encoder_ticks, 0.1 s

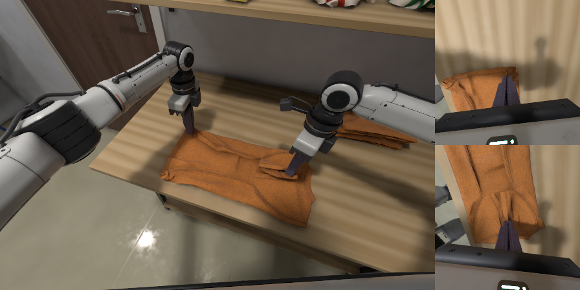R joints 65 54 -72 111 80 -92 7, 411 -232 829, -5 6 -100, 73 -68 -8, 2. L joints 75 1 -70 40 66 -91 -74, 599 69 813, -2 0 -100, 94 -34 -2, 3. Torso joints 332. Base. Head -3 52. Camera 145 -4 1294, 62 -3 -78, -5 -100 0
2783,2657,1234,3305,2955,1001,2132,2,2896,2061,1248,2498,2800,1012,1206,3,332,0,0,2048,2014,2635

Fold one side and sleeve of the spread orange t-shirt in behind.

2802,2652,1234,3340,2928,976,2169,0,2886,2104,1253,2588,2791,1022,1244,1,332,0,0,2048,2014,2635
